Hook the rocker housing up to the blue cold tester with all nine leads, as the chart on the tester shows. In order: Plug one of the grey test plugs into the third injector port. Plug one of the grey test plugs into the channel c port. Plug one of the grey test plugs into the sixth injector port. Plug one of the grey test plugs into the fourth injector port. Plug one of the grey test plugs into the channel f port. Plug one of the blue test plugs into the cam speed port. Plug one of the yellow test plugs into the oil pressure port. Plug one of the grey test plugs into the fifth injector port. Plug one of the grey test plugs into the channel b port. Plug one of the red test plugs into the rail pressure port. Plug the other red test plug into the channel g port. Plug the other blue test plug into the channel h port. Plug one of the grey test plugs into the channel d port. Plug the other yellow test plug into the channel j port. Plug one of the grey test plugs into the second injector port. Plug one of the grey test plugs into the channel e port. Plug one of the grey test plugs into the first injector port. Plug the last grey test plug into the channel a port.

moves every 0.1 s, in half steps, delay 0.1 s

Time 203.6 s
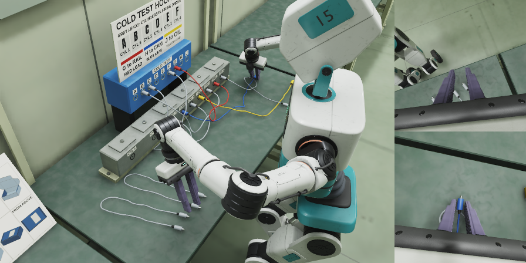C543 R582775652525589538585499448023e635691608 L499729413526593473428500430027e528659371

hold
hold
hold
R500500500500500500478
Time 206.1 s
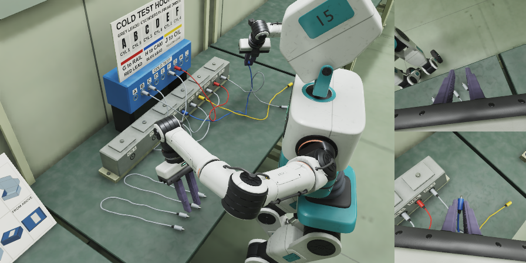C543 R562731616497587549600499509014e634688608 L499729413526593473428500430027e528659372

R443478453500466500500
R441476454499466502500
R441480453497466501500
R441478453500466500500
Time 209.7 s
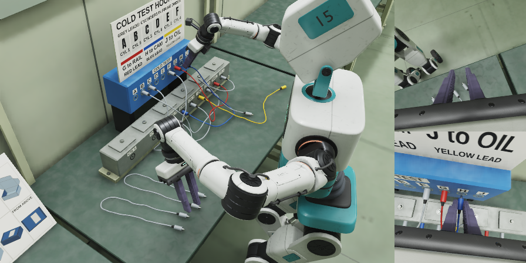C543 R491723599462588528557499582014e585689603 L499729413526593473428500430027e528660371

R494500504
R494500504
R494500504
R494500504
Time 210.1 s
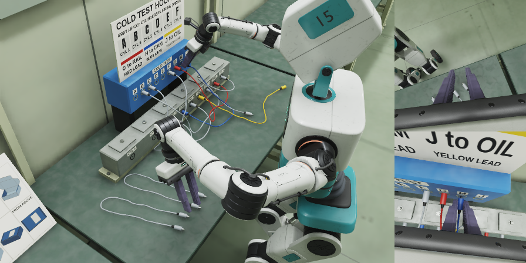C543 R490723600462588528557499582014e584689602 L499729413526593473428500430027e528660371

R494498504
R494498504
hold
hold
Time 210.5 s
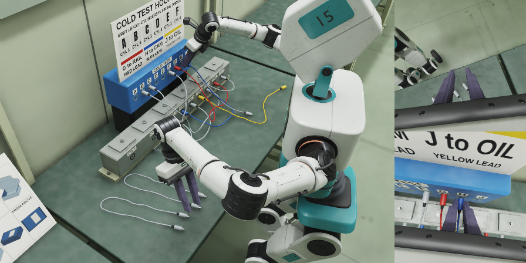C543 R490723600462589527557499582014e583688602 L499729413526593473428500430027e528660371

R491500505
R488500508
R485500509
R485500509
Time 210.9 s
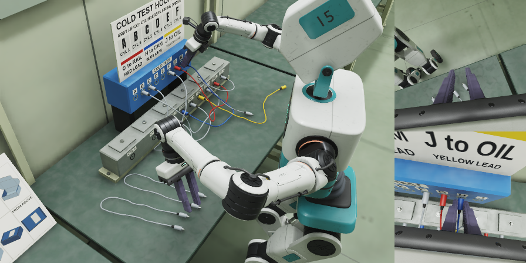C543 R489723600463589527557499582014e583688602 L500729413526593473428500430027e528660371

R488500508
R491500507
R488500508
R491500507
R493500506
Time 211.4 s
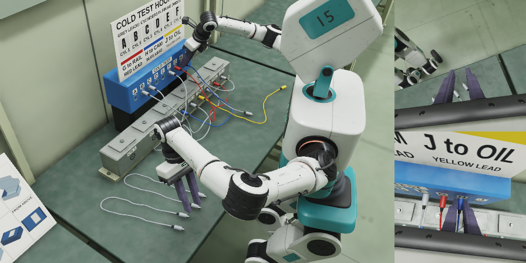C543 R489723601463589527557499582014e582688601 L500729413526593473428500430027e528660371

R497498503
R500498500
R503498497
hold
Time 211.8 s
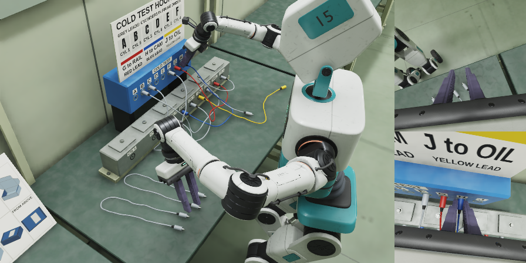C543 R489723601462588527557499582014e582689602 L499729413526593473428500430027e528660371

hold
R503498497500500500515
R503498497500500500513
hold
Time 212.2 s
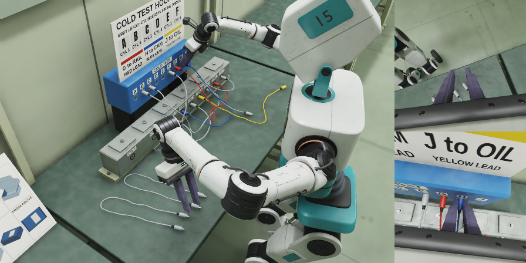C543 R489723601461588528557499582014e583689602 L499729413526593473428500430027e528660371

hold
hold
hold
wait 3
R509478493
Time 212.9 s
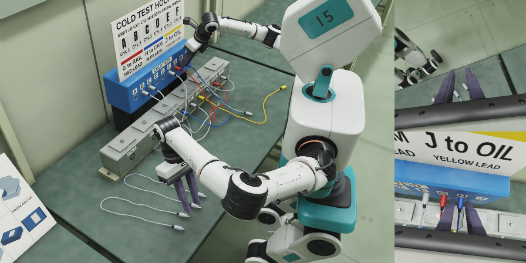C543 R489723601461588528557499582027e583689602 L499729413526593473428500430027e528660371

R522456487500498500500
R537446478500490500500e522474509
R547452474499480497500 Le500496500
R550474473499472497500e541494516
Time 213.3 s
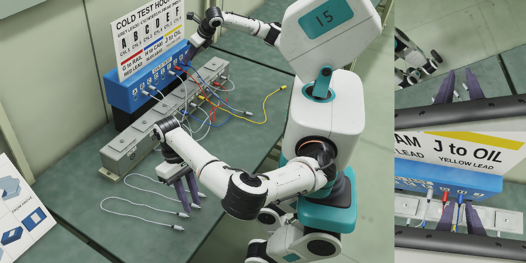C543 R494715598460588527554499584027e586685603 L499729413526593473428500430027e528660371

R547498474499466497500
R544510477499464497500
R542506476499464497500
R545508475499464497500
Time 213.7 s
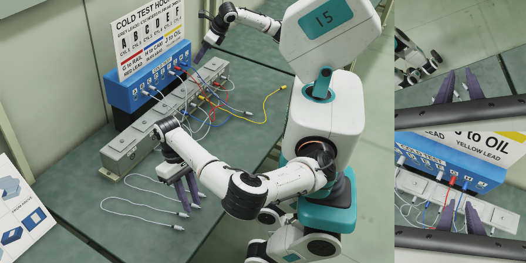C543 R504713592456588516532498595027e596686607 L499729413526593473428500430027e528660372

R547510474499464497500
R547508474499464497500
R545508475499462497500
R545508475499462497500
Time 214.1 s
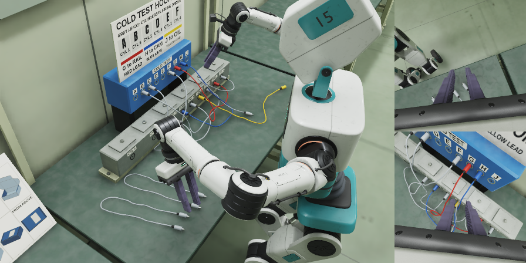C543 R514714586455589504505498600027e607687609 L499729413526593473428500430027e528660372

R547508474499464497504
R547508474499464497500e549496502
R544510477498464499500
R537512483500464500500
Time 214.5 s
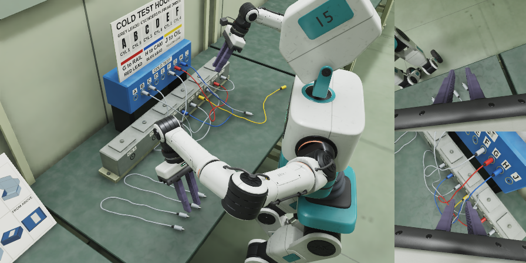C543 R525716580457589489473499596027e620687610 L499729413526593473428500430027e528659372

R529514486501464498504
R525514491499464497500
R522516494498464499500
R522516494500464500500
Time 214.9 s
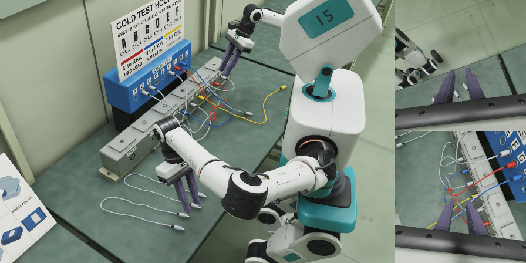C543 R531719577461590479451499587031e624688610 L499729413526593473428500430027e528659371

R519518495500464500500
R519518495500464500503
R520518497500464500500
R523518496501464498500
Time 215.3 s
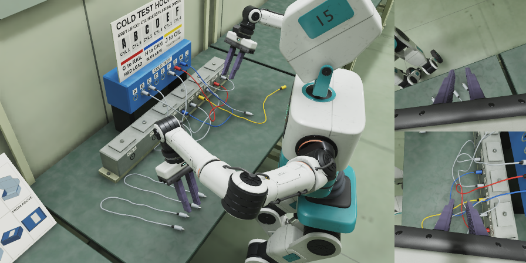C543 R536723575468589469429499570031e626688609 L499729413526593473428500430027e528659371

R521516496501464498500
R519516495500464500494
R521518496500464500500
R521518496500464500500
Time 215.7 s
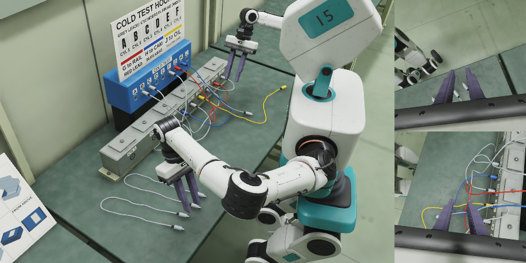C543 R540727575478590461412499548034e626689610 L499729413526593473428500430027e528659371

R520518497500464500504
R522516498500464500500
R522516498500464500500
R522516498500464500500
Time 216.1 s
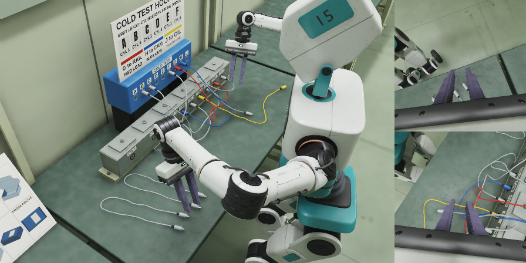C543 R545730574489590457402499521028e624690610 L499729413526593473428500430027e528659372

R522518500500464500500
R522516500502464501500
R520516499503464499500
R517518500501464498500
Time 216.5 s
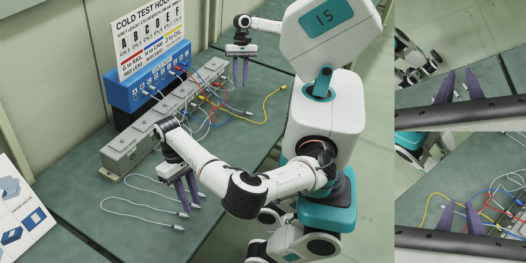C543 R550734573501590456400498494028e622691610 L499729413526593473428500430027e528659372

R515520500500464500504e480502501
R512522503500464500500e480502501
R507524503500462500500
R505526504500464500500
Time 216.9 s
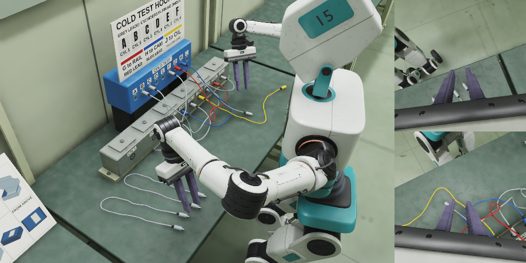C543 R554738573514590458406499466032e617692610 L499729413526593473428500430027e528659372

R504526506500464500500
R504528506500464500500
R504528506501464498500
R503528508501464498503
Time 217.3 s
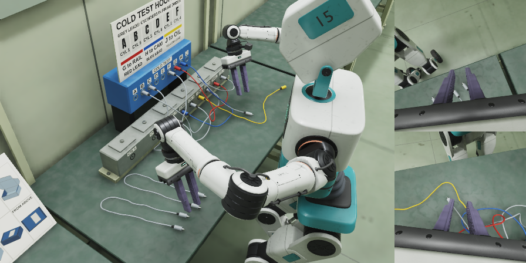C543 R555744574525589463419499441032e611695609 L499729413526593473428500430027e528660372

R503528508500464500500
R502526505500464500500
R502526505500464500500
R502528505500464500497e480498496
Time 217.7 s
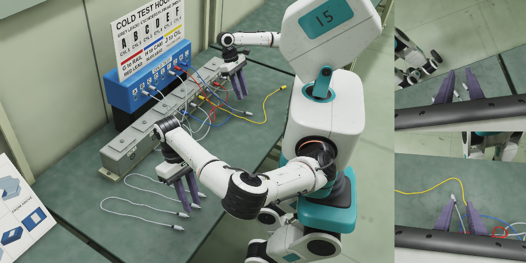C543 R556750576535589472439499421034e605698609 L499729413526593473428500430027e528660372

R502530505500464500497e482494497
R501528507500464500500e480496496
R501526507500466500507e480496496
R500518504500474500500e488496497
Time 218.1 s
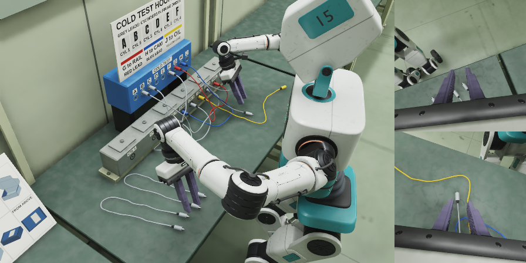C543 R557757577542589482463499407034e601698608 L499729413526593473428500430027e528659372

R501512503500482500500e494500498
hold
hold
hold
